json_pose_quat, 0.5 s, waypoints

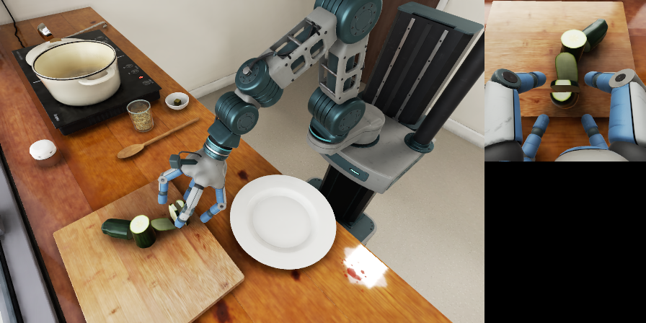R 679 -70 69, 58 0 -82, -58 -70 -41, 87, tips 0 -53 157, 53 0 158, 0 53 158, -53 0 158. Camera 820 282 646, -44 -49 -75, -77 64 4
{"arm": {"position": [0.679, -0.070, 0.069], "rotation": [0.115, -0.878, 0.369, -0.281], "gripper": 0.087, "thumb": [0.000, -0.053, 0.157], "index": [0.053, 0.000, 0.158], "middle": [0.000, 0.053, 0.158], "ring": [-0.053, 0.000, 0.158]}}

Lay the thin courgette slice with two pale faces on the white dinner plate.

{"arm": {"position": [0.679, -0.069, 0.066], "rotation": [0.116, -0.878, 0.369, -0.282], "gripper": 0.079, "thumb": [0.000, -0.044, 0.157], "index": [0.048, 0.000, 0.159], "ring": [-0.054, 0.000, 0.158]}}
